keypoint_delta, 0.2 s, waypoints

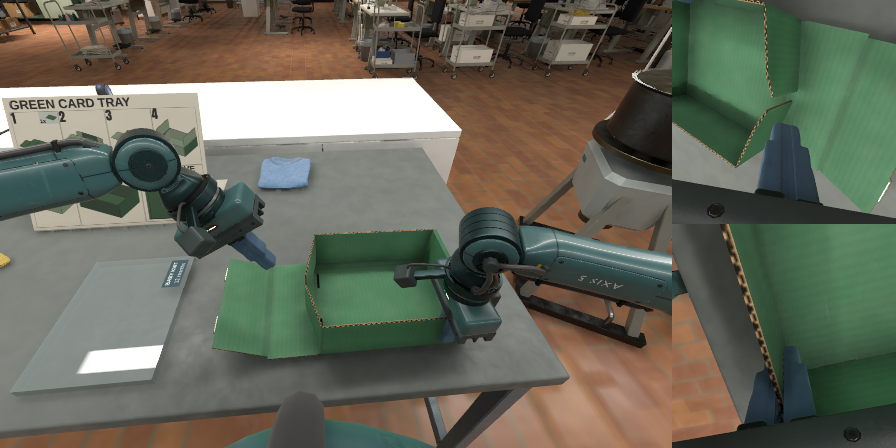R 178 452 250, 1 100 1, -11 -1 99, 2. L -108 348 313, 50 87 6, -86 50 -10, 0. Base. Head -6 41. Camera 494, 0 66 75, 100 0 0

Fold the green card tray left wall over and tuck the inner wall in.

R501502500498499502499500493 L495502500499501500507496501 B500500500
